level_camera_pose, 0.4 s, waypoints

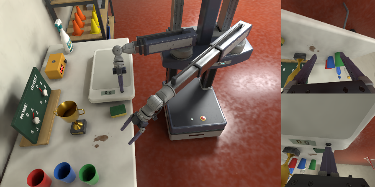R -180 938 782, 3 78 -62, 100 0 6, 0. L -131 917 450, -63 69 -35, 49 1 -87, 80. Camera 1017, -5 78 62, 100 6 0
R455734445503578438600500506000 L467729363437569465549501413080

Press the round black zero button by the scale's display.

R455737445503582443600500506000
